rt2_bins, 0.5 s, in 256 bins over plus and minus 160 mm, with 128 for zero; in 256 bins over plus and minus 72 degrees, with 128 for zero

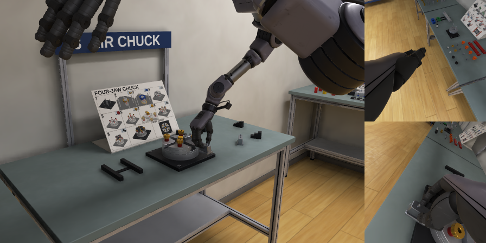R 87 -321 936, -13 9 -99, 92 37 -9, 14, tips 14 32 124, 22 61 125, 5 61 125, -12 42 56, -28 40 51. L 447 331 1402, -6 -50 -87, -78 -52 35, 29, tips 55 -104 74, 30 -143 97, 5 -154 102, -20 -144 98, -44 -120 88. Base. Camera 452 823 1410, -22 -93 -30, -97 23 1

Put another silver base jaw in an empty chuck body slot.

0 142 134 129 121 117 140 254 128 128 128 128 128 128 128 128 128 128 128 128 128 128 128 128 128 128 128 128 128 178 128 128 128 128 128 128 128 128 128 128 128 128 128 128 128 128 128 128
